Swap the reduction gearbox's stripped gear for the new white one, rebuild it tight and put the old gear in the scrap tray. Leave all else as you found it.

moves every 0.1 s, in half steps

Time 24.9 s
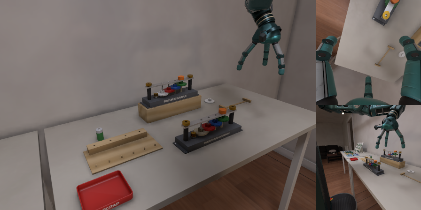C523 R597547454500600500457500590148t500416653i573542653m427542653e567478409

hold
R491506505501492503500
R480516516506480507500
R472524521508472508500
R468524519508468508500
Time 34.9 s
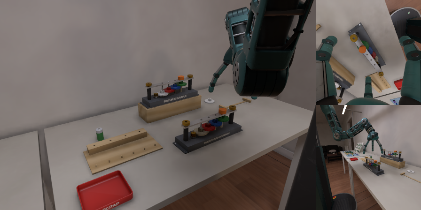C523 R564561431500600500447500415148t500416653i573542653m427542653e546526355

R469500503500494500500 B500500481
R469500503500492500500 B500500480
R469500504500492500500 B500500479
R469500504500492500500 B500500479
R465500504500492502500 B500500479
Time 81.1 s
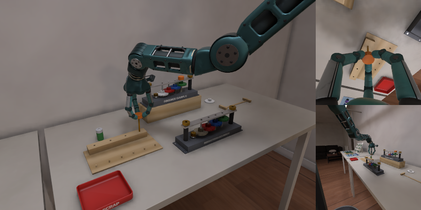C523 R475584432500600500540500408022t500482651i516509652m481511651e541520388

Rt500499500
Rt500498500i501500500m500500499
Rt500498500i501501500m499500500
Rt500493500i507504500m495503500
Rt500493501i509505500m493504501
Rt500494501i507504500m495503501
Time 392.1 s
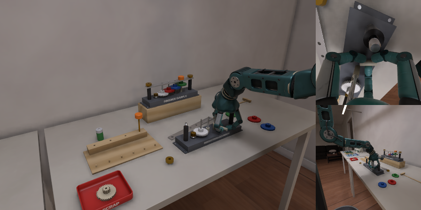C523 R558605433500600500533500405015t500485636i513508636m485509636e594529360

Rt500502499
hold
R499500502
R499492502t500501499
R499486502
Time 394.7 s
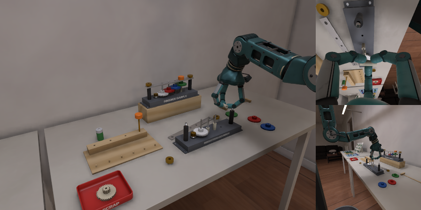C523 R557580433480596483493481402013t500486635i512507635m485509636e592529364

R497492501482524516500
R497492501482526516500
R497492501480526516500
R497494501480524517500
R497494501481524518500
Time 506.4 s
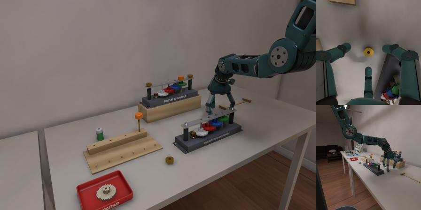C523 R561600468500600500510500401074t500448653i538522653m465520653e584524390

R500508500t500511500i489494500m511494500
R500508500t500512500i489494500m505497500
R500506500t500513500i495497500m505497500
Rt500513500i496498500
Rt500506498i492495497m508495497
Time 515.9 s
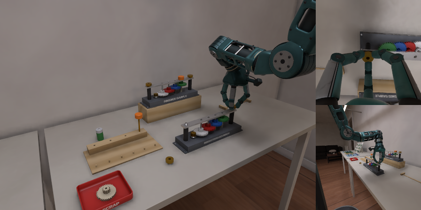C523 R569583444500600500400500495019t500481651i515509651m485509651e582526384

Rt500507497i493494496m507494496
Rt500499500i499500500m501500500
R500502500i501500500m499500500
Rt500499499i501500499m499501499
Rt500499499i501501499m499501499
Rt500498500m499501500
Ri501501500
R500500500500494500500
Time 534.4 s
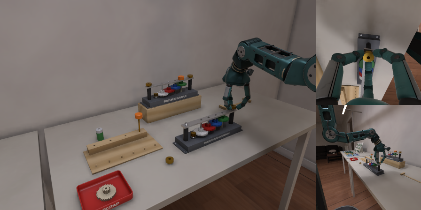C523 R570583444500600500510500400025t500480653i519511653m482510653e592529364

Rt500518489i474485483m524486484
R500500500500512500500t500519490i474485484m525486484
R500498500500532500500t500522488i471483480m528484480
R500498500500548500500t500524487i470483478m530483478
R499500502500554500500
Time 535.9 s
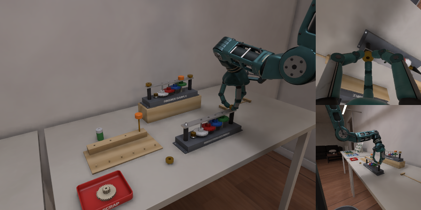C523 R569584444500600501410501457020t500481651i515509651m485509651e585527378

R500500500499554502500i473483480m527483480
R498500499497552501500
R498498499498540499500i473483480m527483479
R498498499498520499500i473483480m527483479
Ri473483480m527482479
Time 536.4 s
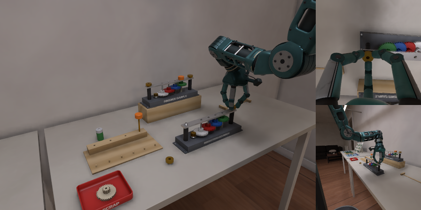C523 R569584444500600500400500495020t500481651i515509651m485509651e582525384

Ri472483480m527482480
Ri472483479m527482479
Rt500513494i485491491m515490491
Rt500501500i499500500m501500500
Rt500499500i501500500m499500500
Rt500499500i501501500m499501500
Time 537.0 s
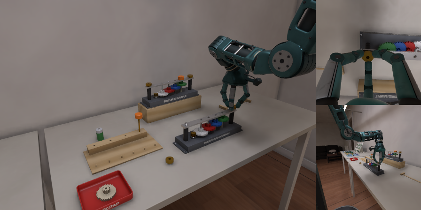C523 R569583444500600500400500495024t500478652i517510652m483510652e581525385

Rt500499499i501501499m499501499
Rt500498499i502501499m498501499
hold
Ri501501500
R502500501502482501500i502501501m498501501
R502500501502446501500t500500501i502501501m497501501
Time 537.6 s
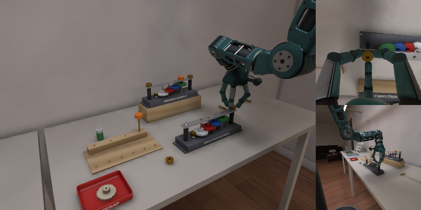C523 R569583444500600500401500489029t500476651i519511651m481511651e582526384

R501500498500422500500t500499501i503502501
R501500498500414500500m498501501
R503500499500414500500
R503500499500414500500
R502500501502414501500
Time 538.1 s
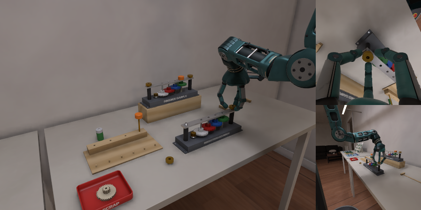C523 R569583444500600499436499423033t500475652i522513652m478512652e588528372

R500500500502414501500t500499500m499500500
R501500498502414501500
R503500499500414500500
R502500501502434501500
R501500503502468501500
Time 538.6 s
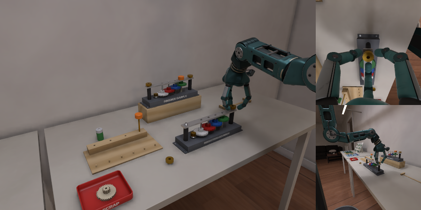C523 R569583444500600500506500400035t500474652i522513652m478513652e592529364

hold
hold
Rt500504500i497498500m504498500
hold
Ri497498500m504498500
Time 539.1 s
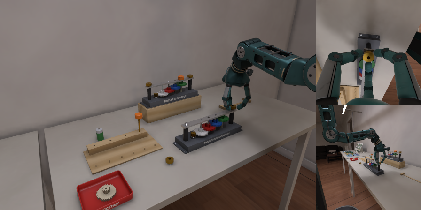C523 R569583444500600500510500401029t500477652i520512652m480511652e592529364

Rt500504500i497498500m504497500
Ri497498500
Rt500499500i499500500m501499499
Rt500513494i482489490m519489489
Rt500527484i467481475m533481474
R500498500500512500500t500533478i461477465m539477464
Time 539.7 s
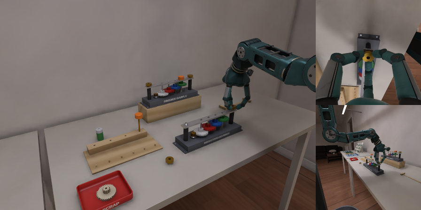C523 R570584444500600500510500400020t500481651i516509651m485509651e592529364

R499498502500532500500t500532479i463478467m538478466
R499498502500548500500m537479467
R499496502500554500500
R499496502500554500500t500532479
R500498500500554500500
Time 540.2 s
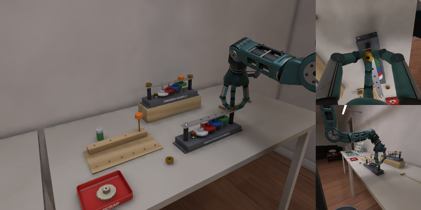C523 R569584444500600500469500405019t500481651i516509651m485508651e591529367

R500498500501554498500
R500498500500554500500
R500498500500554500500
R500498500498554499500
R500498500498554499500
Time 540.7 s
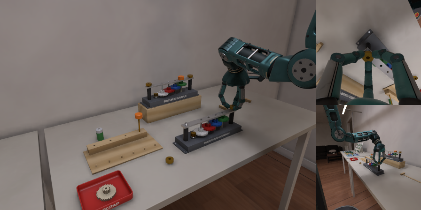C523 R569584444500600500427500432019t500481651i515509651m485508651e587528373

R500498500500554500500
R500498500500554500500
R500498500500554500500
R500498500498554499500t500532478i464478468m537478466
R500498500498554499500
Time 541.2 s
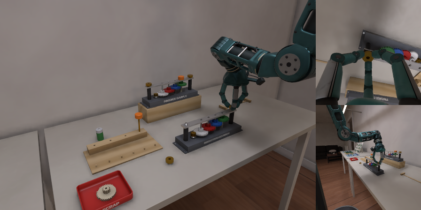C523 R569584444500600500403501476019t500481651i515509651m486508651e583526381

R500498500500540500500
R499498497499520502500
Rt500533477i463478466m537477465
Rt500534477i463477466m538477464
hold
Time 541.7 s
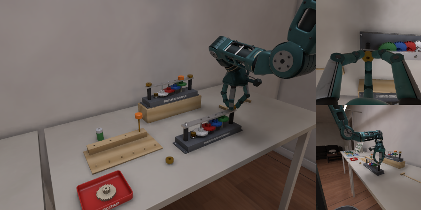C523 R569584444500600500400500495019t500481651i515509651m486508651e582526384

Rt500519490i478487486m522486485
Rt500500499i499500500m501500500
Rt500499500i501500500m499500500
R501498498t500499500i501501500m499501500
Rt500499499i501501499m499500499
Rt500499499i501501499m499500499
hold
Rt500499500
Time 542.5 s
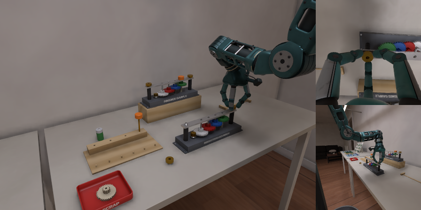C523 R569583444500600500400500495027t500477651i518510651m482510651e582526384

R500500500500480500500
R500500500500446500500t500501500
R500500500500422500500i501501500m499501500
R501500498500414500500t500500501i501501501m498501501
R500500500502414501500
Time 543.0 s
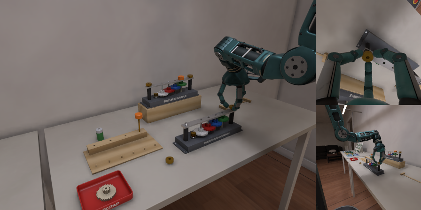C523 R569584444500600499420500440028t500477651i519511651m481511651e585527377

R500500500502414501500
R502500501502414501500i501501500m498501500
R503500499502414501500t500499500i502501500m498501500
R503500499500414500500t500498501i502501501
R501500498500414500500m499501501
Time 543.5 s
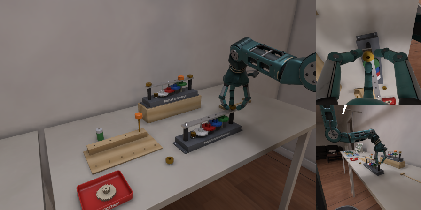C523 R569583444500600499488499401033t500475652i521512652m479512652e591529366

R502500501502434501500
R501500503502468501500
R500500500m499500500
hold
Rt500505500i496498500m505497500
Rm505497500
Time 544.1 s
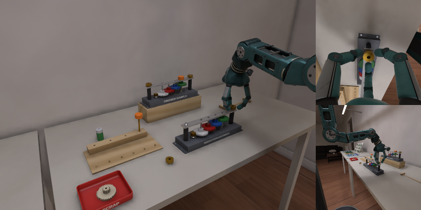C523 R569583444500600500510500401032t500476653i521512652m479512653e592529364

Rt500505500i496498500
Rt500501500i499499500
Rt500511495i486492493m513492493
Rt500516492i480488488m519489488
R500500500500512500500m518489489
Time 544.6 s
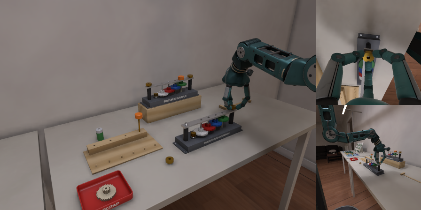C523 R569584444500600500509500400021t500481652i517510652m485509651e592529364

R500498500500532500500t500517491i478487487m520488487
R500498500500548500500t500521489i475485484m524486484
R500498500500554500500t500521488i475485483
R500498500500554500500
R500498500501554498500i476486484
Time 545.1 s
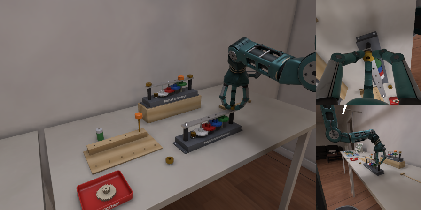C523 R569584444500600500465500406020t500481652i516509651m485509651e591529367

R500498500501554498500
R500498500500554500500t500522488i474485483m525485483
R500498500500554500500
R498498499500554500500
R499498497498554499500
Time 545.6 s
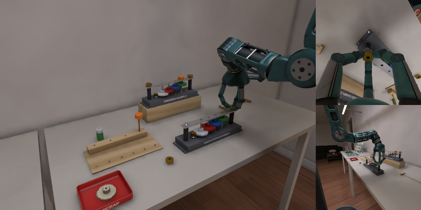C523 R569584444500600501423501436020t500481652i516509651m485509651e587528373

R501498498497554501500
R499498497500554500500
R499498497500552500500i475485483m524485483
R499498497498552499500i475485483m524485483
R499498497498554499500t500525485i472483479m528483479
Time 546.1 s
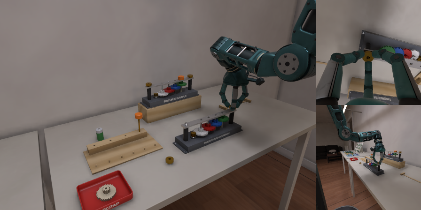C523 R569584444501600500402501481020t500481652i516509651m485509651e583526381

R501498498500542500500t500528482i469481475m531481475
R499498497499520502500t500531480i466479471m534479471
R499498497t500526485i471482478m528482478
Rt500525486i473483480m527483480
Rt500528483i470481476m530481476
Rt500515493i483489490m517489490
Rt500501500i499500500m501500500
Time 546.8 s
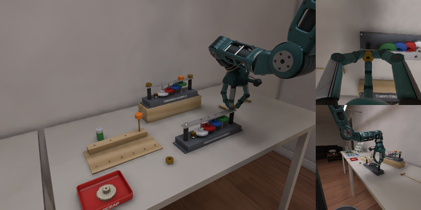C523 R569584444500600500400500495020t500481651i516509651m485509651e582526384

Rt500499500i501500500m499500500
Rt500499500i501501500m499501500
Rt500499499i501501499m499500499
Rt500498499i502501499m499501499
Rt500498499i502501500
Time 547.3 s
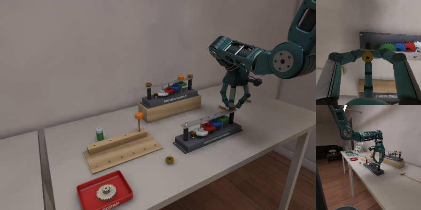C523 R569584444500600500400500495026t500477652i518510651m482510651e582526384

hold
R500500500500480500500t500501500
R500500500500446500500t500500501i501501501m498501501
R500500500500422500500t500499501i502501501m497502501
R503500499500414500500
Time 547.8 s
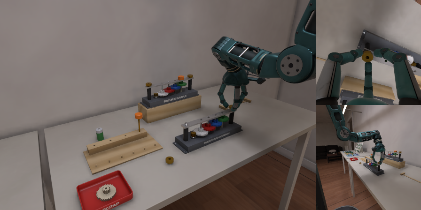C523 R569584444500600499411500454031t500476652i520512652m480512652e584527379

R503500499502414501500t500499500
R501500498502414501500i501501500
R500500500500414500500m499501500
R502500501500414500500
R502500501502414501500t500499500
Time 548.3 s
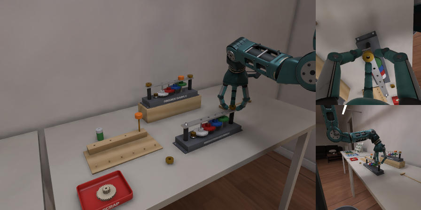C523 R569584444500600499472499404034t500475652i522513652m478513652e590529368

R503500499502414501500
R502498501502434501500
R502498501502468501500
hold
hold
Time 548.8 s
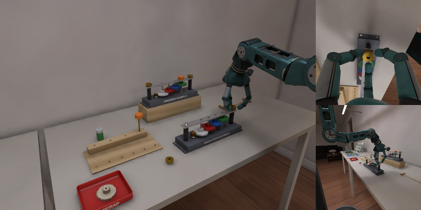C523 R570583444500600500510500401034t500474652i522513652m478513652e592529364

Rt500504500i496498500m503498500
R500500500
Rt500504500
Rt500504500i496498500m503498500
Rt500504500m503498500
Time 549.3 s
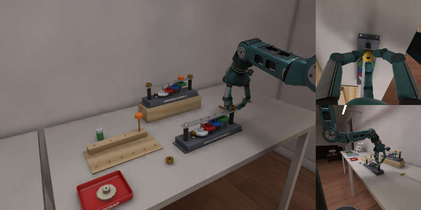C523 R570583444500600500510500401025t500479652i518510653m482511652e592529364

Rt500499500i501500500
R500500500500512500500t500512494i484491491m514492492
R500500500500534500500t500522488i472484481m526485483
R500500500500548500500t500526485i468482476m529483478
R500500500500552500500i470483478
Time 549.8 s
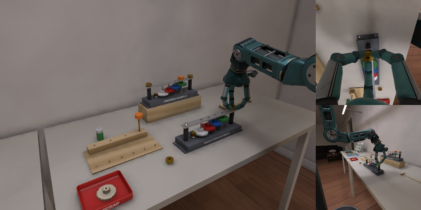C523 R570584444500600500484500401020t500481651i515509651m485509651e592529365

R499498502500554500500m528484480
R497498501500554500500
R497498501500554500500
R499498502500554500500
R499498502498554499500t500529483i467481474m531482475
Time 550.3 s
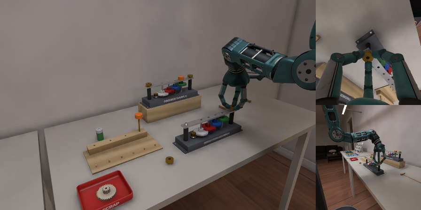C523 R569584444500600500438500421020t500481651i515509651m485509651e589529370

R499498502498554499500t500532480i464479469m535480471
R499500502500554500500t500534476i461477464m537478465
R500500500500554500500i462477464m537478466
R500498500500554500500t500534477i462477465m536478467
R500498500498554499500i462477465m537478466
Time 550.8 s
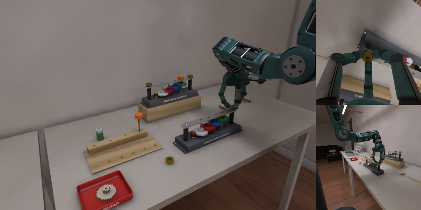C523 R569584444500600501408500461019t500481651i515509651m485509650e585527378

R498500499498554499500t500530481i466479472m532480473
R498498499500554500500t500525486i472482479m527483480
R500498500499542502500t500527484i470481477m529482478
R500498500499520502500t500531481i466479472m533480473
Rt500526485i471482478m527483479
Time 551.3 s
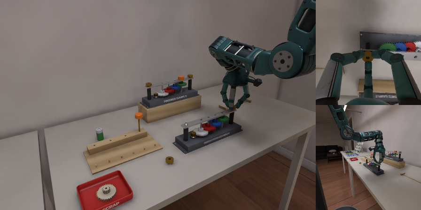C523 R569584444500600500400500495019t500481651i515509651m485509650e582526384

Ri472482479m527483480
Ri472482479m527483480
Rt500514494i485490491m515491492
Rt500501500i499500500m501500500
Rt500499500i501500500m499500500
Rt500499499m499501499
Rt500499499i501500499m499501499
Rt500498499i501501499
Rm499501500
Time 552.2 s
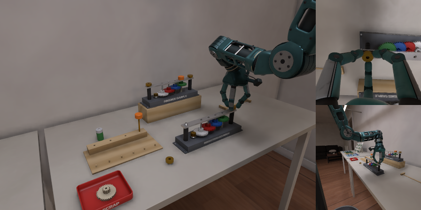C523 R569584444500600500400500495026t500477651i518510651m482510651e582526384

Rt500499500
R500500500500482500500i503502501m498501501
R500500500500446500500t500499501m497502501
R499500497500422500500i503502501
R501500498500416500500t500499501
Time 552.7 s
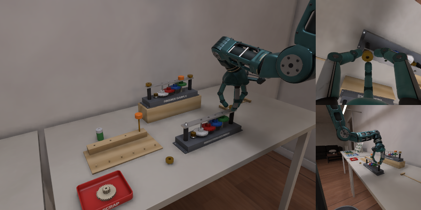C523 R569584444500600499411500454032t500475652i521512652m479512652e584527379

R503500499500414500500m498501501
R503500499502412501500
R503500499502414501500t500499500
R500500500500414500500
R500500500500414500500
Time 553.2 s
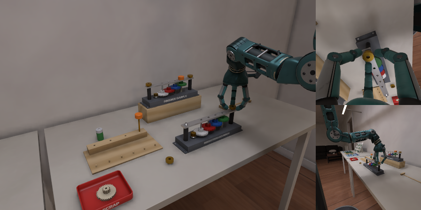C523 R569584444500600499472499404034t500474652i521512652m478513652e590529368

R503500499502414501500
R502500501502434501500
R501500503502468501500
hold
hold
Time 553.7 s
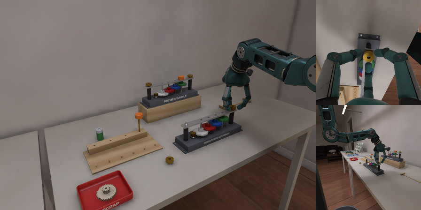C523 R569584444500600500510500401034t500474652i521512652m478513652e592529364

Rt500505500i497498500m504497500
hold
Rt500505500m505497500
Rt500505500i496498500m504498500
Rt500504498i494497498m506496497
Rt500515492i480489488m520489487
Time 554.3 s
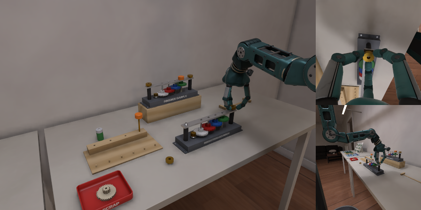C523 R569584444500600500510500400024t500480652i518511652m483510653e592529364

Rt500523486i470483479m530483478
Rt500522488i472484481m527484481
R500498500500512500500t500523487i472484480m528484480
R500498500500532500500t500524486i471483479m528484479
R500498500500548500500
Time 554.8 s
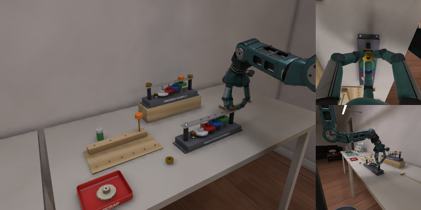C523 R569584444500600500499500400020t500481651i516509651m485509651e592529364

R500498500500554500500
R500498500500554500500
R498498499500554500500
R498498499500554500500
R500498500500554500500t500526484i470482477m530482477
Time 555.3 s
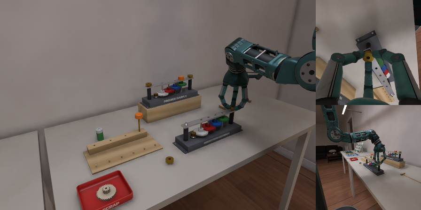C523 R569584444500600500451500413020t500481651i516509651m485509651e590529369

R498498499498554499500t500529482i467480473m533480473
R498498499498554499500t500524486i472483479m528483479
R500498500500554500500i472483480
R498498499500554500500t500527483i469481475m531481475
R498498499498554499500t500527484i469481476m530481476
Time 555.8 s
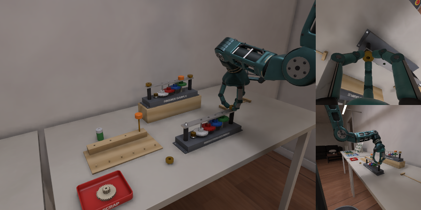C523 R569584444500600501414500448020t500481651i516509651m485509651e585528376

R498498499498552499500t500526485i471482478m529482478
R498498499500552500500t500529481i467480473m533480473
R499498497500554500500t500532478i464478468m536478468
R499498497499542502500t500533477i463478466m537477466
R499498497499520502500i463478466m537477466
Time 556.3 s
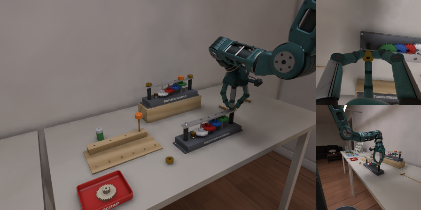C523 R569584444500600501400500493019t500481651i516509650m485508651e582526384

Ri463478466m537477466
R499498497498500499500t500534476i463477465m537477465
Ri462477465m538477464
Ri462477465m538477464
Rt500519490i478486486m522486486
